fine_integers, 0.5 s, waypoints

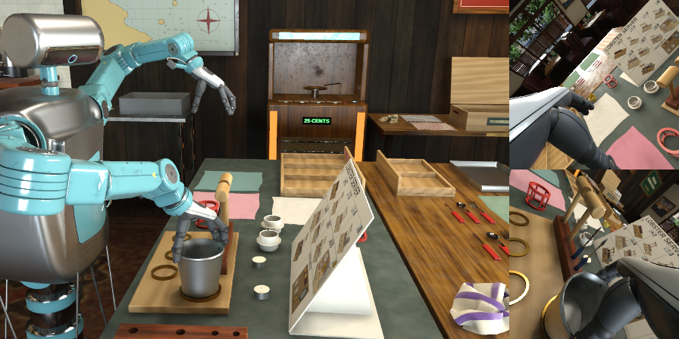R 431 -163 121, 0 1 -100, 75 66 0, 96, tips 15 -13 122, 21 105 124, 4 99 126. L 411 349 353, 0 0 -100, -99 15 0, 96, tips 15 12 123, 21 -106 124, 4 -106 125. Base. Camera 567 -1133 601, -1 96 -28, 100 2 1
43135,-16297,12142,-12977,-28593,-87,9600,1511,-1285,12156,2069,10539,12431,408,9944,12557,41098,34897,35305,20489,-23783,-55,9600,1513,1197,12310,2120,-10564,12425,411,-10618,12530,0,0,0

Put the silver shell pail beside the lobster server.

43163,-16312,11515,-12982,-28603,-92,8495,1415,-195,12355,1893,9298,12743,552,8862,12551,41093,34899,35308,20489,-23783,-54,9600,1513,1195,12311,2120,-10564,12425,411,-10617,12530,10,13,-4
